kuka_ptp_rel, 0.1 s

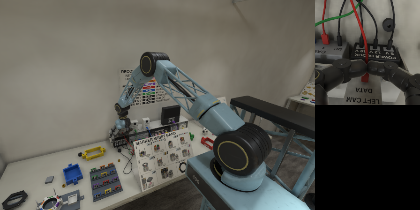R joints 78 62 3 80 -13 30 -67, 237 -806 925, -3 -18 -98, 100 1 -4, 0, tips 0 -13 158, 30 95 176, 0 7 161, -30 96 176. Torso joints 692. Base. Camera 500 222 1636, -44 -81 -39, -88 46 5

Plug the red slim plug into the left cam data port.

PTP_REL {A1 0.04, A2 -0.03, A3 0.14, A4 0.15, A5 -0.10, A6 0.14, A7 -0.30}
